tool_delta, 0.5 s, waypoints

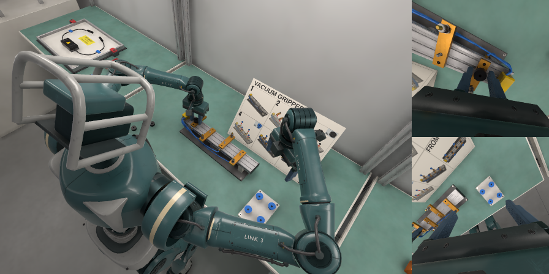R 241 647 387, 0 100 0, 33 0 -94, 110. L -42 826 728, 0 100 0, -86 0 50, 34. Base. Camera 923, 0 80 60, 100 0 0

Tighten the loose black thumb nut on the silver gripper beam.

R500500500 L500500499500500361500 B500500500
